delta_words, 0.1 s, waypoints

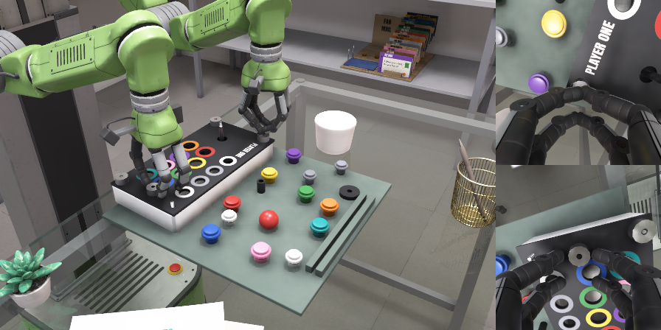R -163 483 686, 0 100 0, -65 0 76, 31, tips 18 -24 147, 18 23 147, -18 24 147, -18 -23 147. L 28 474 864, 0 100 0, -95 1 32, 0, tips 18 7 142, 18 -2 139, -18 -4 145, -18 3 145. Base. Camera 551, -1 55 84, 100 2 0

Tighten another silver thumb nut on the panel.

R down 4 tipaway 0 close 1t500500500i500500500m500499500r500500500 L left 2 down 5 away 1 tipleft 1t500494498i500504499m500519487r500483489 B500499500
